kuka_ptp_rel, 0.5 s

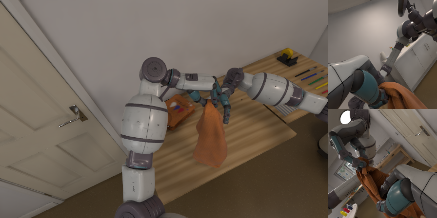R joints 82 17 -58 78 135 -80 9, 599 159 1128, -95 27 -17, 28 96 0, 10, tips 21 41 153, 30 71 155, 6 73 155. L joints 89 50 -40 95 134 -94 -57, 617 196 1245, -15 -39 -91, 32 85 -42, 0, tips 24 -43 154, 30 -63 155, 10 -59 154. Torso joints 480. Base. Camera 264 429 1734, 64 -9 -77, -32 -93 -16

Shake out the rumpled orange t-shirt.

R: GRIP(0.0)
R: SET_thumb({thumb_x -0.1, thumb_y 7.2, thumb_z 0.2})
R: SET_index({index_x 0.0, index_y -7.5, index_z -0.5})
R: SET_middle({middle_x 0.0, middle_y -8.0, middle_z 0.2})
